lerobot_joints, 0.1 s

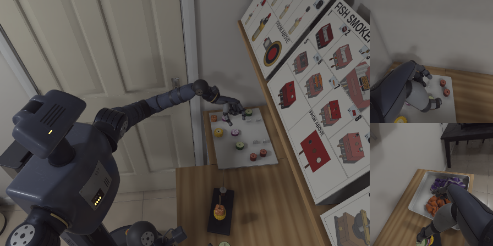R joints 95 48 -79 128 -125 96 -21, 540 -147 1177, 57 51 -64, 44 -85 -28, 96, tips 15 -12 123, 21 106 124, 4 106 125, -13 107 122, -28 104 102. L joints -12 54 37 106 63 -65 50, 494 525 1050, 44 -47 -76, -73 -68 0, 34, tips 15 -13 124, 15 -81 125, 6 -43 74, -10 -40 66, -22 -39 60. Torso joints 740. Base. Camera 594 -372 1967, -25 65 -72, 96 28 -8
{"right_j1.pos": 95.2, "right_j2.pos": 48.2, "right_j3.pos": -79.1, "right_j4.pos": 127.5, "right_j5.pos": -125.3, "right_j6.pos": 95.5, "right_j7.pos": -20.6, "right_grip.pos": 100, "right_thumb_x.pos": 14.9, "right_thumb_y.pos": -12.0, "right_thumb_z.pos": 123.1, "right_index_x.pos": 21.1, "right_index_y.pos": 105.6, "right_index_z.pos": 124.2, "right_middle_x.pos": 3.9, "right_middle_y.pos": 106.2, "right_middle_z.pos": 125.3, "right_ring_x.pos": -12.5, "right_ring_y.pos": 106.7, "right_ring_z.pos": 121.6, "right_little_x.pos": -28.2, "right_little_y.pos": 104.4, "right_little_z.pos": 102.2, "left_j1.pos": -12.0, "left_j2.pos": 54.1, "left_j3.pos": 37.0, "left_j4.pos": 105.9, "left_j5.pos": 62.8, "left_j6.pos": -64.8, "left_j7.pos": 49.6, "left_grip.pos": 36, "left_thumb_x.pos": 15.1, "left_thumb_y.pos": -12.7, "left_thumb_z.pos": 124.1, "left_index_x.pos": 14.8, "left_index_y.pos": -80.8, "left_index_z.pos": 125.4, "left_middle_x.pos": 6.4, "left_middle_y.pos": -43.5, "left_middle_z.pos": 74.1, "left_ring_x.pos": -10.1, "left_ring_y.pos": -40.4, "left_ring_z.pos": 66.2, "left_little_x.pos": -21.5, "left_little_y.pos": -38.6, "left_little_z.pos": 59.8, "t1.pos": 740.0, "forward.pos": 0.0, "left.pos": 0.0, "turn_left.pos": 0.0}

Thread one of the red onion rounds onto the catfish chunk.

{"right_j1.pos": 95.3, "right_j2.pos": 48.2, "right_j3.pos": -79.1, "right_j4.pos": 127.5, "right_j5.pos": -125.3, "right_j6.pos": 95.6, "right_j7.pos": -20.5, "right_grip.pos": 100, "right_thumb_x.pos": 14.9, "right_thumb_y.pos": -11.9, "right_thumb_z.pos": 123.1, "right_index_x.pos": 21.1, "right_index_y.pos": 105.6, "right_index_z.pos": 124.3, "right_middle_x.pos": 3.9, "right_middle_y.pos": 106.2, "right_middle_z.pos": 125.3, "right_ring_x.pos": -12.6, "right_ring_y.pos": 106.7, "right_ring_z.pos": 121.6, "right_little_x.pos": -28.2, "right_little_y.pos": 104.3, "right_little_z.pos": 102.2, "left_j1.pos": -13.5, "left_j2.pos": 51.7, "left_j3.pos": 37.6, "left_j4.pos": 98.7, "left_j5.pos": 65.2, "left_j6.pos": -60.4, "left_j7.pos": 40.5, "left_grip.pos": 36, "left_thumb_x.pos": 15.2, "left_thumb_y.pos": -12.4, "left_thumb_z.pos": 124.1, "left_index_x.pos": 14.8, "left_index_y.pos": -81.0, "left_index_z.pos": 125.4, "left_middle_x.pos": 6.4, "left_middle_y.pos": -43.5, "left_middle_z.pos": 74.2, "left_ring_x.pos": -10.1, "left_ring_y.pos": -40.5, "left_ring_z.pos": 65.7, "left_little_x.pos": -21.3, "left_little_y.pos": -38.6, "left_little_z.pos": 59.8, "t1.pos": 739.9, "forward.pos": 0.0, "left.pos": 0.0, "turn_left.pos": 0.0}
